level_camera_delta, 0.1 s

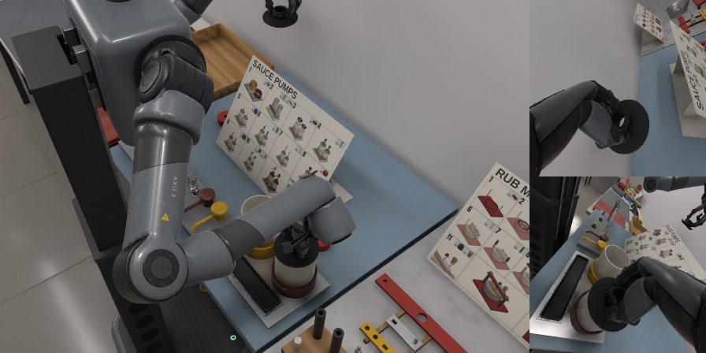R 66 941 662, -1 100 -1, -37 0 93, 36, tips 16 19 124, 26 71 125, 6 72 125, -14 43 56. L 44 764 1349, 0 100 0, -94 0 34, 34, tips 17 -20 123, 26 -71 125, 6 -70 124, -14 -43 57. Base. Camera 1967, 0 74 68, 100 0 0

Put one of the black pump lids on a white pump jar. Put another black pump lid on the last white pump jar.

R500501500500500500504t500498500i500503500m500502500r500500500 L500500500500500500485t504467490i499518495m500516494r500500500 B500500500
